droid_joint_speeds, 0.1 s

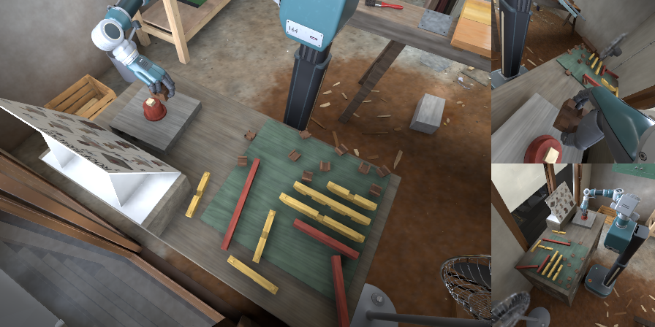R joints 91 67 -96 83 128 -84 -92, 486 -308 1017, 0 1 -100, -24 97 1, 53, tips 15 13 124, 23 81 125, 7 81 125, -10 42 56, -22 42 51. Torso joints 743. Base. Camera 849 315 1707, -38 -28 -88, -58 81 0

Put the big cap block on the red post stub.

[-0.05, -0.16, -0.02, -0.73, 0.04, -0.19, -0.32, 0.60, 0.000, 0.000, 0.000, 0.000, 0.000, 0.000, 0.000, 0.000, 0.000, 0.000, 0.000, 0.000, 0.000, 0.000, 0.000, -0.001, 0.000, 0.000, 0.00]
